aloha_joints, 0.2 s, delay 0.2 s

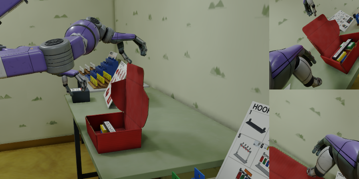R joints 124 19 -77 81 36 -73 64, 707 -19 1158, 47 0 -88, 88 0 47, 46, tips 15 16 124, 21 77 125, 4 78 125, -12 79 122. L joints 102 86 -83 131 52 -33 39, 486 237 979, 31 -14 -94, -85 40 -34, 47, tips 15 -16 125, 21 -78 126, 4 -77 125, -13 -78 122. Torso joints 408. Base. Camera 301 -1289 1305, 29 93 -21, 95 -30 -3
[1.786, 1.499, -1.447, 2.278, 0.908, -0.577, 0.673, 0.49, 0.015, -0.016, 0.125, 0.021, -0.078, 0.126, 0.004, -0.077, 0.125, -0.013, -0.078, 0.122, 2.156, 0.336, -1.351, 1.421, 0.620, -1.283, 1.115, 0.48, 0.015, 0.016, 0.124, 0.021, 0.077, 0.125, 0.004, 0.078, 0.125, -0.012, 0.079, 0.122, 0.408, 0.000, 0.000, 0.000]

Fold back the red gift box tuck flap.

[1.786, 1.499, -1.447, 2.279, 0.908, -0.576, 0.672, 0.49, 0.015, -0.016, 0.125, 0.021, -0.077, 0.126, 0.004, -0.078, 0.125, -0.013, -0.078, 0.122, 2.079, 0.355, -1.371, 1.456, 0.545, -1.253, 1.163, 0.49, 0.015, 0.016, 0.124, 0.021, 0.078, 0.125, 0.004, 0.078, 0.125, -0.012, 0.078, 0.122, 0.408, 0.000, 0.000, 0.000]
